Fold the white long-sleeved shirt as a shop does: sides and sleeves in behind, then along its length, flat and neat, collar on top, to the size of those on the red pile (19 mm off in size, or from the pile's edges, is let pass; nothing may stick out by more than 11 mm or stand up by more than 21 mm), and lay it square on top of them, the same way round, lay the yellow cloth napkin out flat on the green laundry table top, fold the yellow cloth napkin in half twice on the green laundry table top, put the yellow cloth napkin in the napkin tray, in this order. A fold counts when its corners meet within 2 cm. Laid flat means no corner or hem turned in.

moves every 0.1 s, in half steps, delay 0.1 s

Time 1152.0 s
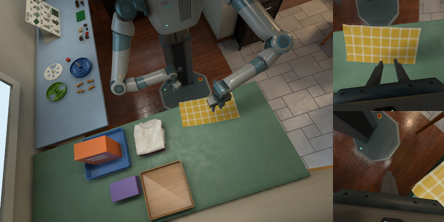C566 R464815418500600500566500425000e384734393 L533784364500600500594500533040e602695408

hold
hold
hold
hold
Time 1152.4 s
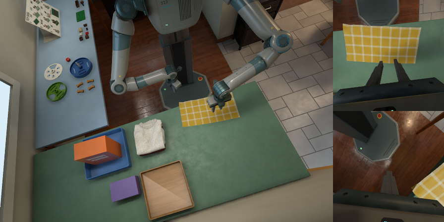C566 R464815418500600500566500425000e384734394 L533784363500600500594500533040e601694409

hold
R500498502500504498500
R502498500498510498500
R502498496496520496500
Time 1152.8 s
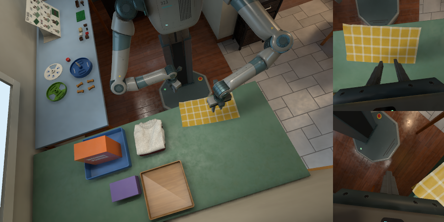C566 R464815418500600500565500424000e384734394 L533784363500600500594500533040e602694409

R500496494496528492514
R498494492494534490507
R498494494494538490500
R502494492494538490500
